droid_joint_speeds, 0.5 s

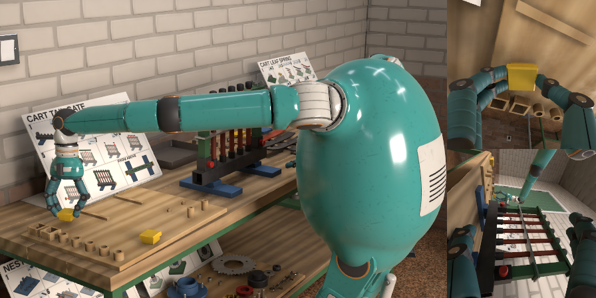R joints 68 79 -124 115 46 71 -10, 287 -174 963, 23 95 21, -23 -16 96, 126, tips 0 -75 146, 12 74 147, -12 74 147. L joints 79 55 -79 28 -88 83 -170, 560 541 899, -5 13 -99, -93 -37 0, 34, tips 0 26 145, 12 -25 146, -12 -25 146. Torso joints 487. Base. Camera -721 1568 1523, 58 -77 -28, -80 -60 -1

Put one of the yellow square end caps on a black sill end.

[0.00, 0.00, 0.00, 0.00, 0.00, 0.00, 0.00, 0.00, 0.000, 0.000, 0.000, 0.000, 0.000, 0.000, 0.000, 0.000, 0.000, 0.01, 0.41, 0.11, 0.75, 0.21, 0.08, 0.28, 0.84, 0.000, 0.000, 0.000, 0.000, 0.000, 0.000, 0.000, 0.000, 0.000, 0.000, 0.000, 0.000, 0.000]
